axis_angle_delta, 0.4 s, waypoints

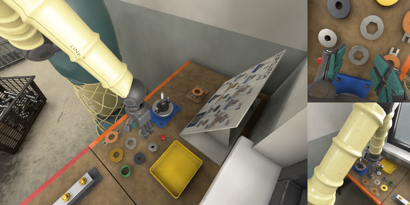R 612 -119 48, 0 0 -100, -100 -3 0, 63. Base. Camera 874 -261 588, -47 40 -79, 71 70 -7

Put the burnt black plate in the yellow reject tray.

position: -0.6 6.4 11.2; rotation: 0.20 -0.26 0.94 0.4; gripper: 6.6
